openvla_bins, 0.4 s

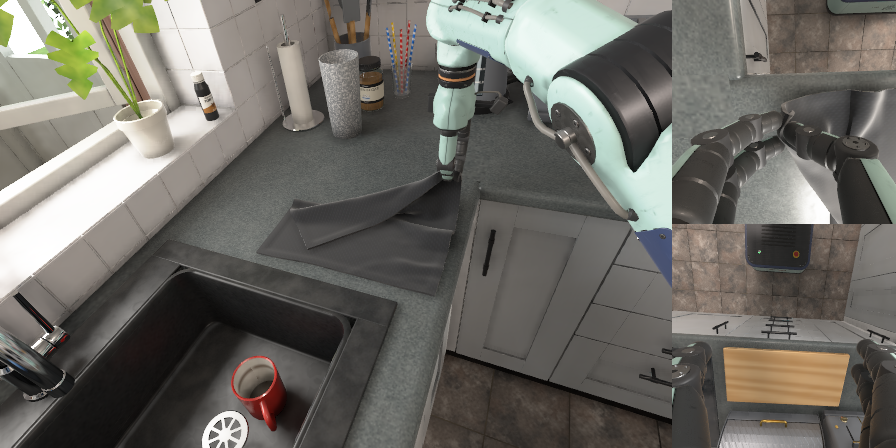R 717 -165 324, 13 73 67, -91 -19 38, 152, tips 0 -92 177, 15 90 178, -15 90 178. L 227 -111 754, 13 73 67, -38 66 -65, 0, tips 0 11 176, 15 -10 178, -15 -10 178. Camera 1449, -13 -73 -67

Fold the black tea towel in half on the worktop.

128 128 128 128 128 128 255 128 128 128 128 128 128 128 128 128 140 133 156 128 128 129 0 128 128 128 128 128 128 128 128 128
